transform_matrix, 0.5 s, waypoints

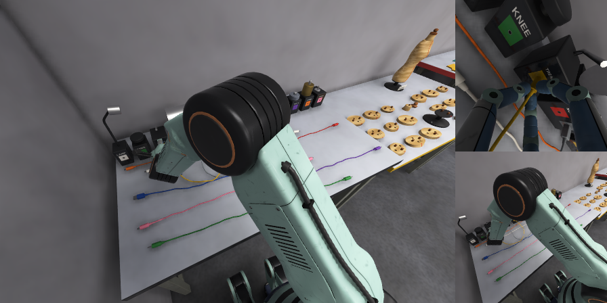R 604 248 49, 84 5 -55, 32 -85 42, 8, tips 0 -9 147, 14 8 145, -9 4 147. Base. Camera 54 182 593, 62 -24 -75, -37 -93 0
matrix: 0.447 0.318 0.836 0.604 0.521 -0.852 0.045 0.248 0.727 0.415 -0.547 0.049; gripper: 0.008; thumb: 0.000 -0.009 0.147; index: 0.014 0.008 0.145; middle: -0.009 0.004 0.147
base: 0.000 0.000 0.000

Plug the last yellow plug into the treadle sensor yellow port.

matrix: 0.446 0.317 0.837 0.604 0.524 -0.851 0.043 0.248 0.726 0.419 -0.546 0.050; gripper: 0.030; thumb: 0.000 -0.021 0.146; index: 0.021 0.013 0.146; middle: -0.018 0.010 0.147
